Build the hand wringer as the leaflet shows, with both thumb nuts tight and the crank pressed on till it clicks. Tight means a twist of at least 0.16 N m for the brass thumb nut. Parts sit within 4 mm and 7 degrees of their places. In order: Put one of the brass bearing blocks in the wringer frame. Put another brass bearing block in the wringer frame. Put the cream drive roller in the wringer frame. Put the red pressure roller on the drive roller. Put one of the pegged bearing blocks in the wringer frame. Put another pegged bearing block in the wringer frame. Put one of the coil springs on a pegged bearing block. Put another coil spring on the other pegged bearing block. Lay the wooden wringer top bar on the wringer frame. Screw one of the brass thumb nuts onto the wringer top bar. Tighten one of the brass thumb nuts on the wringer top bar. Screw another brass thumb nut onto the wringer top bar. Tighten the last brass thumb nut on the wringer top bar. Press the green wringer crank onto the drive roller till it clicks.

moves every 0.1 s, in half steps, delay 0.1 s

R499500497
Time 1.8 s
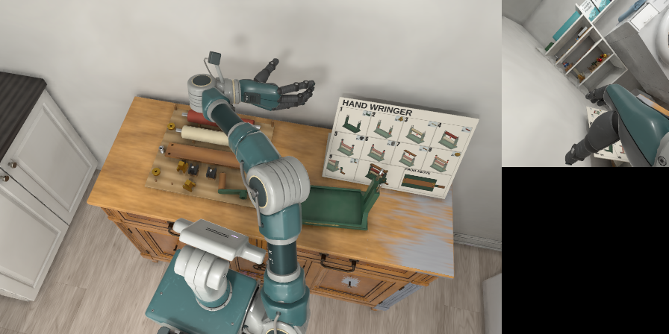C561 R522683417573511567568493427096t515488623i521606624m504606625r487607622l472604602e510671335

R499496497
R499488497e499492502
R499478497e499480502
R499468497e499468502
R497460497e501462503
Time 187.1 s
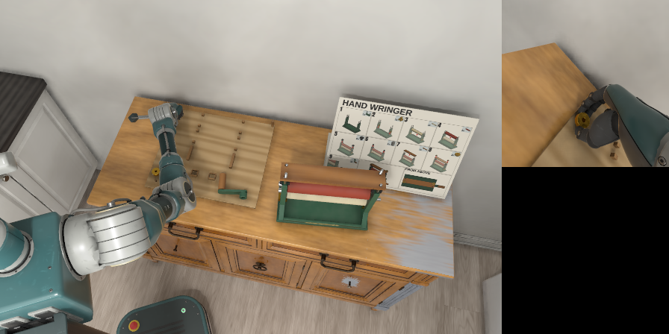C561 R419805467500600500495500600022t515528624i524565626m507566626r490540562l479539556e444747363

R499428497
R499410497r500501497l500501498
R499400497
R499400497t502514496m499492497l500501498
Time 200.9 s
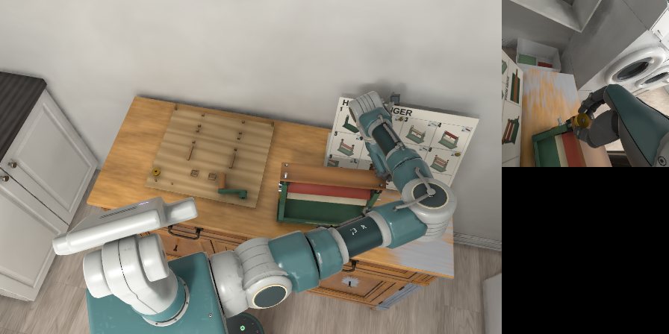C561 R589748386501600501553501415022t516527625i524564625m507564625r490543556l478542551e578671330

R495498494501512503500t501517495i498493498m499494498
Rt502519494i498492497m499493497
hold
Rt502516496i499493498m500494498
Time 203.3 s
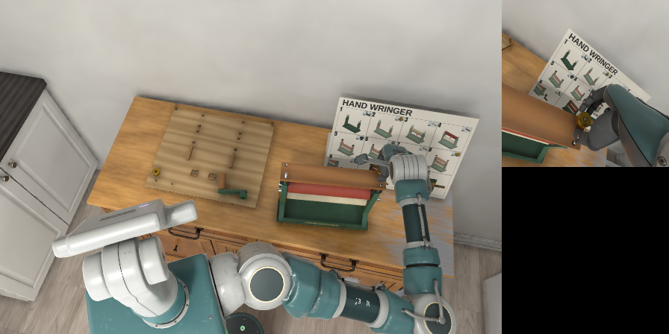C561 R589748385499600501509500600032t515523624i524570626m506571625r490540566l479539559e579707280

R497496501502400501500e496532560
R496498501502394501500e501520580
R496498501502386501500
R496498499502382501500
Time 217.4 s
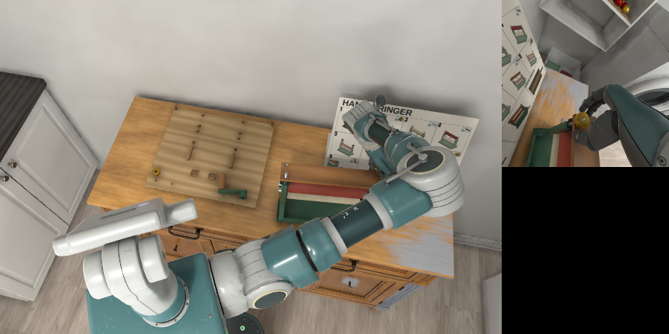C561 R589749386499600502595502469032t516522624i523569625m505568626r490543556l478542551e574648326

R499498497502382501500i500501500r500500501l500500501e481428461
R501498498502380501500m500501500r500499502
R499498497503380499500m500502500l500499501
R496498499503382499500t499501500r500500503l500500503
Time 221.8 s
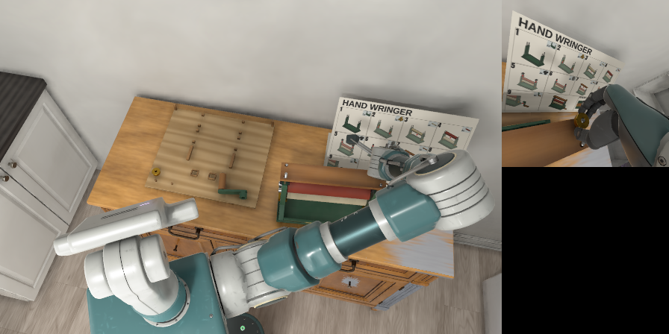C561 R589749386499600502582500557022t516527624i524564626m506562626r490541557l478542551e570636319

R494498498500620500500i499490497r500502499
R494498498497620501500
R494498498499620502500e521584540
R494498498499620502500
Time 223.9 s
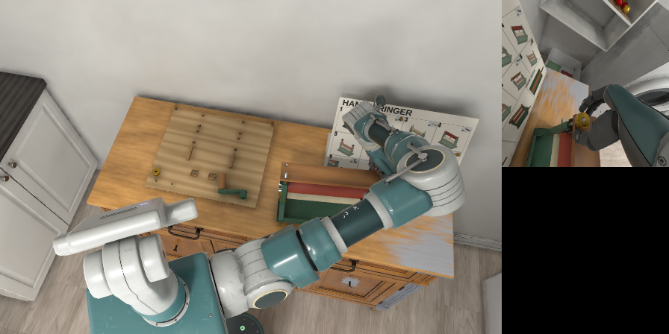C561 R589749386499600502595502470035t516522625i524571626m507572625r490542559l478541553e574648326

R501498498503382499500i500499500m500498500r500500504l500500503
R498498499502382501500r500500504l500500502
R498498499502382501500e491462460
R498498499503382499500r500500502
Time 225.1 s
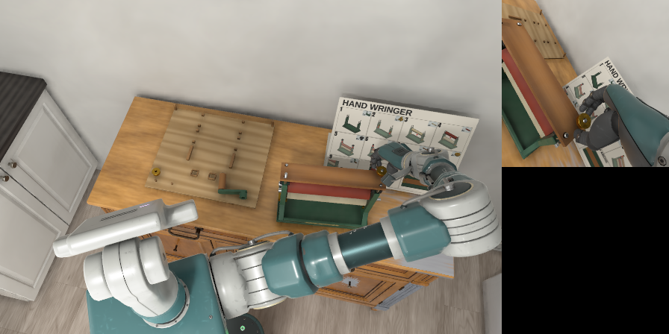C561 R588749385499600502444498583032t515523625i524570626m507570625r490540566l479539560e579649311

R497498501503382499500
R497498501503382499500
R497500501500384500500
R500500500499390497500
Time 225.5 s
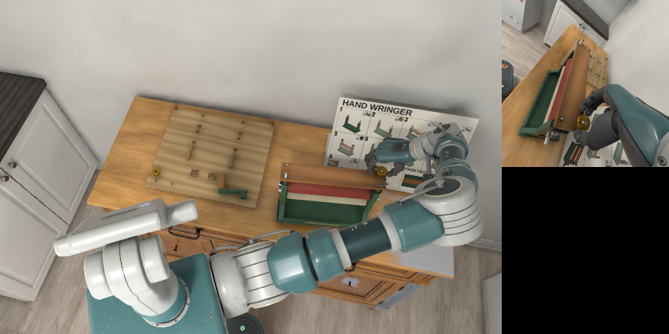C561 R588748385499600503401499515033t515523625i524570626m507570625r490540566l479539560e581666320

R501500498498424499500
R499500497500466500500
hold
hold
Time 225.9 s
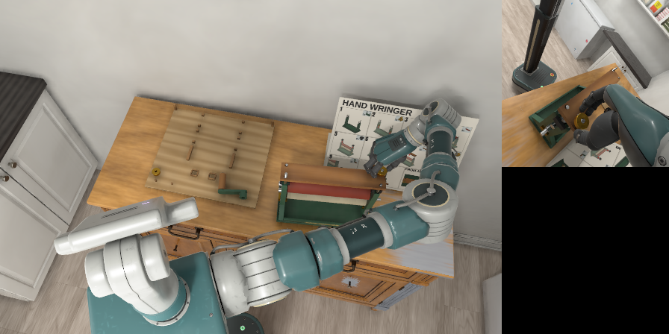C561 R589749386498600502404499471032t515523625i524570626m507570625r490540566l479539560e581678324

hold
R497498497t500505500i500494500m500495500
R497498495499500497500t500506500
Rt500501500i500494500m500495500
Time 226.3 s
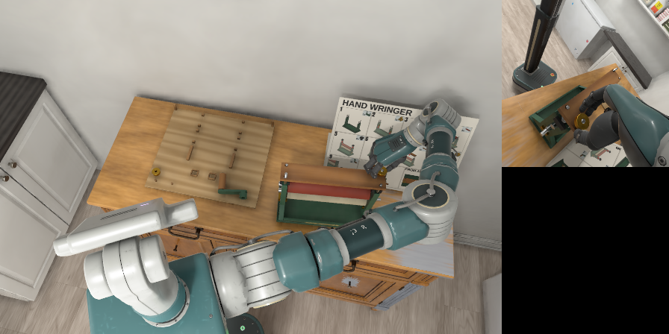C561 R589749385499600502404499472028t515525625i524567626m507568625r490540566l479539560e581678324

Ri500496500m500495500
R495498494500502500500i500499500m500495500
R497498495500510500500t501504499i500497499m500499499
R497498495500544500500t501511497i499495498m500498498r500500499l500500499
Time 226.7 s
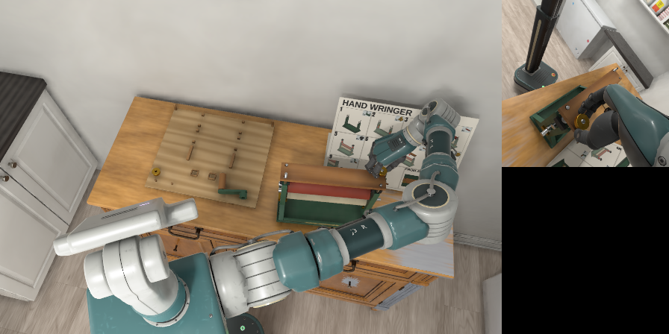C561 R588749385499600501404500472025t514523625i524564626m507563626r490540566l479539560e581678324

R497498497500584500500t502516497i499493498m499496498r500500497l500500497e503418471
R497496497500610500500t502516496i499493498m499495498l501500497
R497496495502620501500t503517496i499492498m500494498r500500497
R497496495502622501500t504519495i498491497m500493497r500500497l501501497
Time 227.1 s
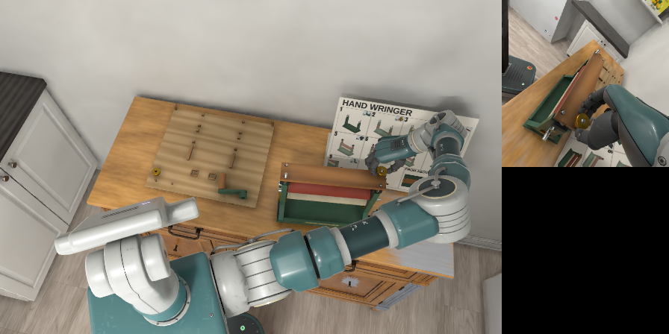C561 R589749386500600500404500528023t513526624i524563626m506563625r490540563l479539557e580659317

R497496495502622501500
R497498495502620501500i498490497r500500497l500500498
R497498495502620501500r500500497l500500498
R497496495502622501500
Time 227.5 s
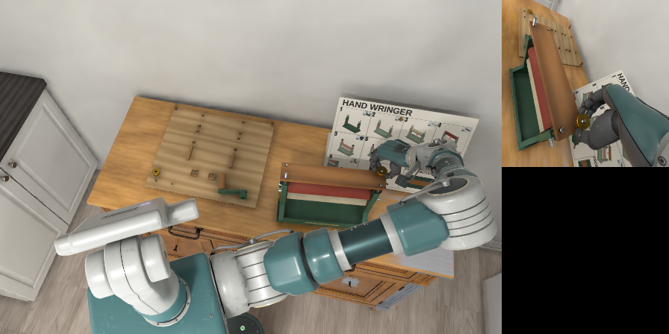C561 R589749386500600501456499590022t513526624i524564626m506564625r491540560l479540554e577644309

R497496495500622500500
R497498495500620500500m500492497r499501498l500501498
R497498497500620500500
R497496497500620500500e475484559
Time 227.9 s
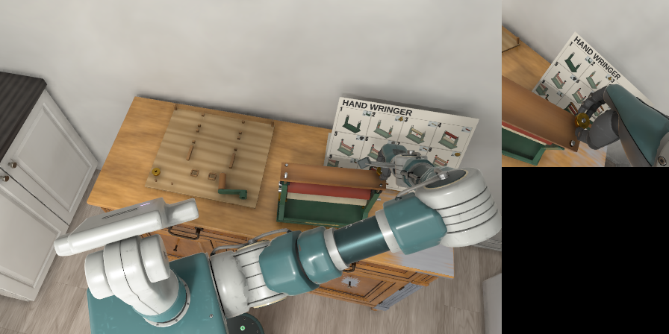C561 R589749386499600501536499593022t514527624i524564626m506564625r490540557l479540552e572636312

R497498497500620500500r500502499l500501499
R497498497501620498500e492520560
R497498495501620498500
R497498495498620499500e511554547
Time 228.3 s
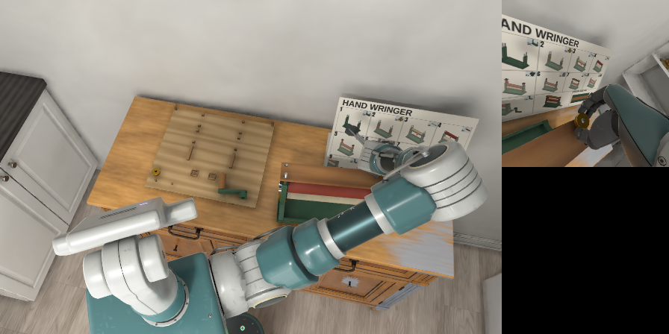C561 R589749386500600502593500537022t515527624i524564626m507564625r490542556l478542551e570638323

R497498495499620502500
R497498497500618500500
R495498496500618500500e519588535
R497498495500618500500e509582540
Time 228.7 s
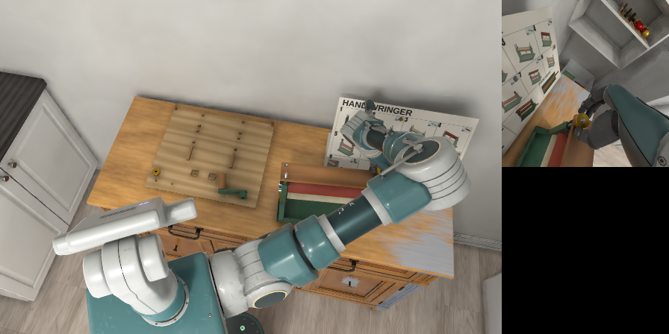C561 R589749386500600501590501457022t515527624i524564626m507564625r490542556l478542551e573653330

R497498495499614502500e495558542
R497498495499578502500
R497498495500534500500
hold
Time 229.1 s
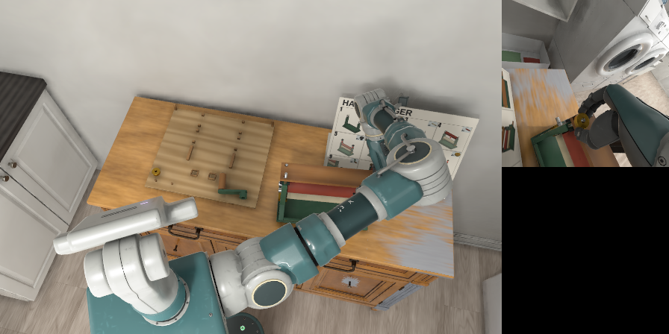C561 R589749386499600501545501411022t515527624i524564626m507564625r490542556l478542551e573660336

hold
R497498497t502514496i499491497m499494498
R497498497502498501500t501505499i499496499m500498499
Rt500499500i500501500m500501500
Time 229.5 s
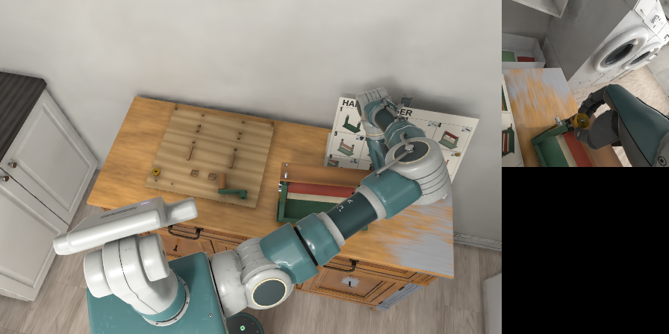C561 R589749386500600501545501411022t515527624i524564626m506564625r490542556l478542551e573660336

R497498497502492501500t500499500
R499498497500454500500t500499500i500502500m500502500
R499498497500412500500t500498500i500502500m500502500
R499498497501386498500t500496500i500504500m500504500e506452460
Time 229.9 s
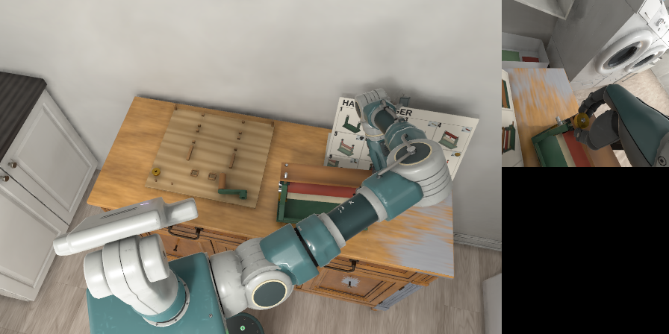C561 R589749386499600502562502421027t515525624i524567626m506566625r490542556l478542551e574658332

R499496496501380498500t500498500m500504500
R499496496501380498500e483418466
R499498497500382500500i499501500r500498503l500499501
R499498497501382498500t500501500r500498506l500498505
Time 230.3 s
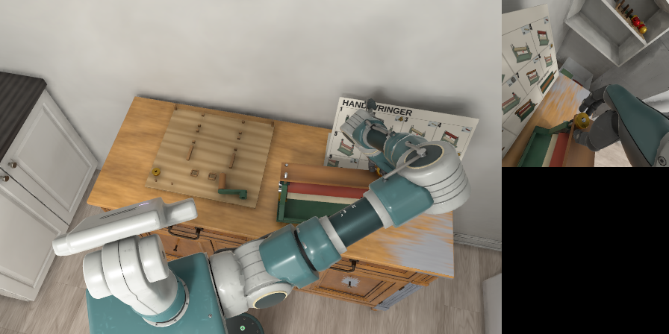C561 R589749386499600502600501492033t515522624i524570626m506570625r490542556l478542551e572643325

R498498499503382499500i500500499l500499504e487450460
R498498499502382501500l501499506
R499498497500382500500r500500502
R499498497500382500500r500500502l501499504
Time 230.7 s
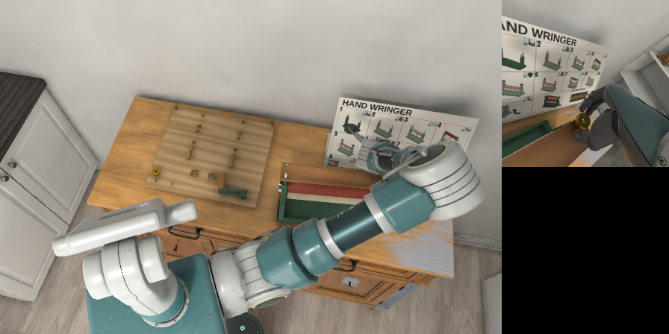C561 R589749386499600501574500567032t515523624i524570625m506570625r490540562l479540557e570635316

R499498497503382499500r500500502l500500502
R498498499502382501500r500500502l500500501
R498500499502382501500r500500502
R500500500501382498500
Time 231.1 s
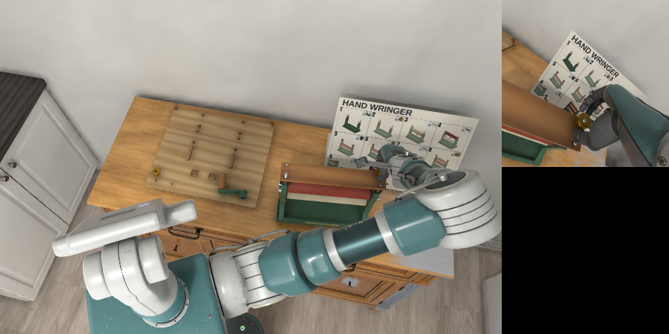C561 R588749385499600501501499600032t515523624i524570625m506570625r490540565l479539559e576641307

R499498502503382499500
R499496504500382500500
R497498503500382500500
R497500501500382500500
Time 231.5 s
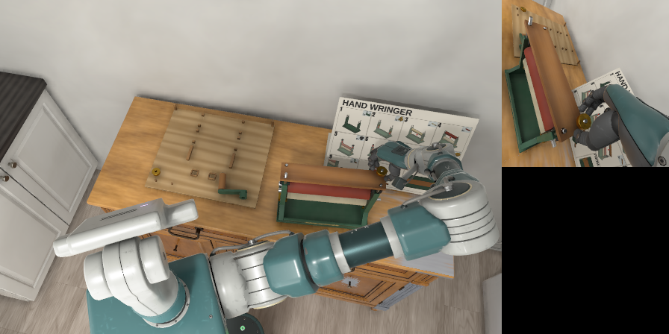C561 R588749385500600502427499569032t515523624i524570625m506570625r490540566l479539559e580653313

R497498501500380500500
R500498500501382498500
R501500498501390498500
R499500497498430499500
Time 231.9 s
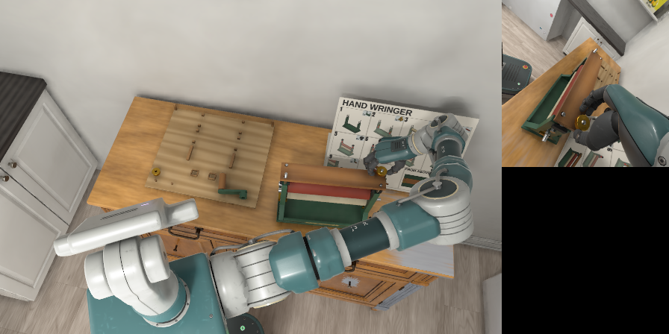C561 R588749385500600502400500493033t515523625i524570625m506570625r490540566l479539559e581673322

R497498497498472499500
R497498497
hold
hold
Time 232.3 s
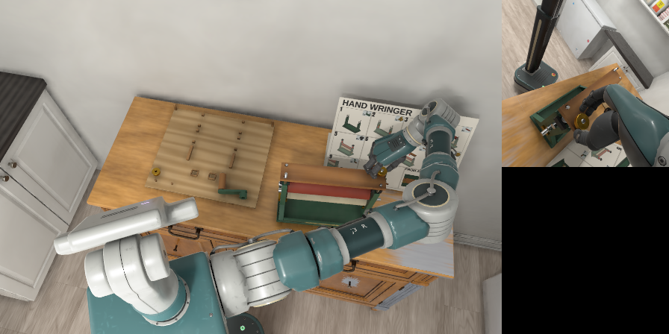C561 R589749385500600501404500471033t515523624i524570625m506570625r490540566l479539559e581678324

R497498497t500505500i500496500m500495500
hold
Rt500501500i500496500m500495500
R497498495t500499500i500496500m500495500
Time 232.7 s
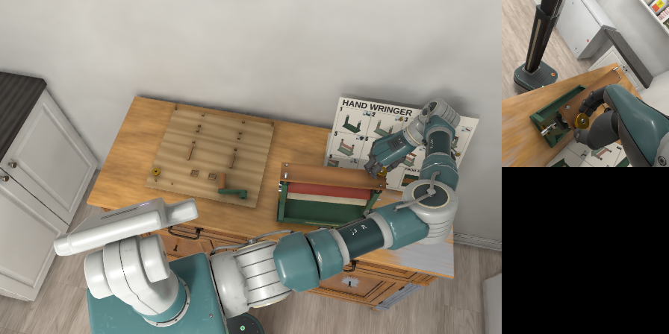C561 R589749385500600501404500472027t515525625i524567625m506566625r490540566l479539559e581678324

Ri500496500m500495500
R497498495500508500500i500496501m500500499
R497498495500544500500i500495500m500501499
R497498497500584500500t500509498i499498499m500496498e505422470
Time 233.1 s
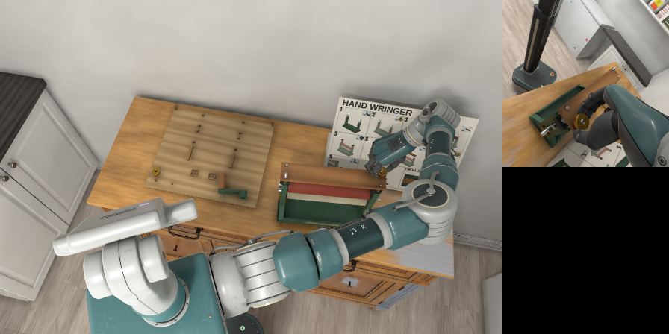C561 R588749386499600501402500482026t515523625i524563626m506565625r490540566l479539559e581675323

R499496496500610500500t501521494i498494497m499490497r500500498l500500498
R499496497502616501500t503530490i497488495m499485495r500500497
R499496497502616501500t504531489i498486495m499486494r500500497l501500497
R497496497502616501500m500485494r500500497
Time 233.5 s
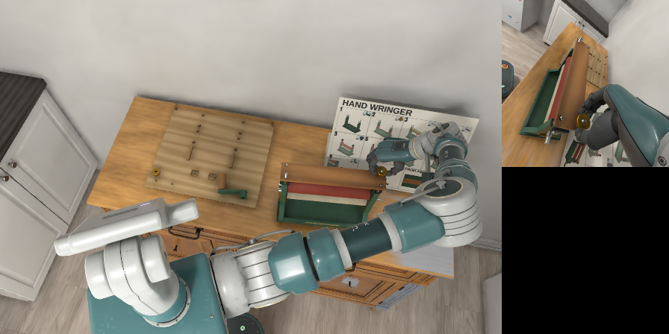C561 R589749386500600501416500554021t514526624i524562625m506563625r490540563l479539557e580655314

R499496497502616501500r500500497l501501498
R499496497502614501500r500500497l500500498
R497496495502614501500m499485493r500500497l500500498
R497496495500614500500
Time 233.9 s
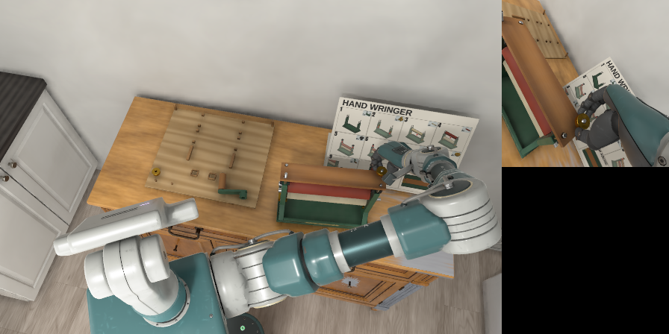C561 R589749386500600501479499598021t514527624i525562625m507563625r490540560l479540554e577643308

R497496495500614500500m498484493r500501497l500501498
R497496497500614500500
R497496497500614500500e470474558
R499496497500614500500t505528490r499501499l500501498
